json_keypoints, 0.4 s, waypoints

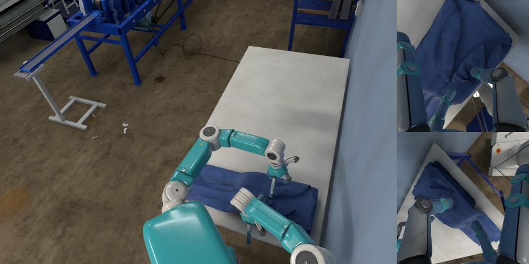R 298 77 317, 28 4 -96, -64 75 -16, 45, tips 0 -29 123, 93 0 111, 0 29 123, -96 0 109. L 511 222 240, 12 -12 -99, 56 -81 17, 37, tips 0 26 123, 93 0 111, 0 -25 123, -96 0 109. Base. Camera -13 -364 1425, 20 65 -74, 91 -40 -11
{"right": {"points": [264.6, 72.6, 432.3, 319.4, 52.7, 322.5, 277.5, 101.5, 312.0], "thumb": [0.0, -29.4, 122.7], "index": [93.1, 0.0, 111.3], "middle": [0.0, 29.2, 123.0], "ring": [-96.1, 0.0, 108.6]}, "left": {"points": [496.2, 236.6, 358.5, 526.6, 198.9, 245.0, 494.4, 245.3, 235.5], "thumb": [0.0, 25.6, 123.0], "index": [93.1, 0.0, 111.3], "middle": [0.0, -25.1, 123.2], "ring": [-95.9, 0.0, 108.9]}, "base": [0.0, 0.0, 0.000]}

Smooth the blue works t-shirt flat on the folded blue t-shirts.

{"right": {"points": [264.5, 73.0, 432.2, 319.6, 52.6, 322.5, 277.0, 102.1, 311.8], "thumb": [0.0, -29.5, 122.7], "index": [96.0, 0.0, 108.5], "middle": [0.0, 29.8, 122.5], "ring": [-95.6, 0.0, 109.0]}, "left": {"points": [455.8, 250.4, 277.1, 483.3, 224.5, 159.7, 440.5, 262.4, 155.3], "thumb": [0.0, 24.0, 123.0], "index": [96.0, 0.0, 108.5], "middle": [0.0, -23.6, 123.2], "ring": [-96.6, 0.0, 108.5]}}
